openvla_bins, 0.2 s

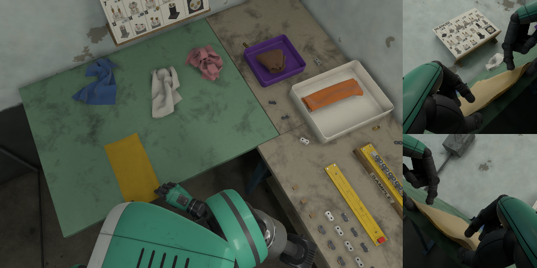R -163 233 1219, -68 -10 72, -55 -58 -60, 7, tips 15 30 124, 15 62 125, 7 43 74, -10 40 66, -21 39 60. L -265 279 1200, 11 -44 89, -9 89 45, 7, tips 15 -31 124, 16 -63 125, 6 -44 74, -10 -40 66, -21 -39 60. Base. Camera 2042, 0 -39 -92

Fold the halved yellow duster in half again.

128 128 127 128 128 128 7 128 130 128 128 126 128 128 128 128 128 128 128 128 128 128 128 128 128 128 128 128 7 128 126 128 128 129 128 128 128 128 128 128 128 128 128 128 128 128 128
